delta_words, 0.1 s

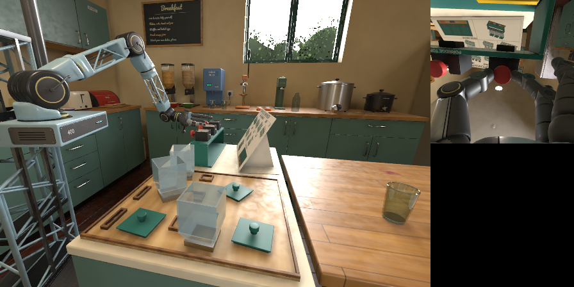R -70 237 1261, 94 17 -31, 31 1 95, 28, tips 0 -27 175, 30 95 176, 0 24 178, -30 95 176. Base. Camera 394, 0 28 96, 100 -1 0

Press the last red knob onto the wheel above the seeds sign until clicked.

R right 3 up 1 tipaway 0 close 15t500525490i500500500m500460480 B500500500
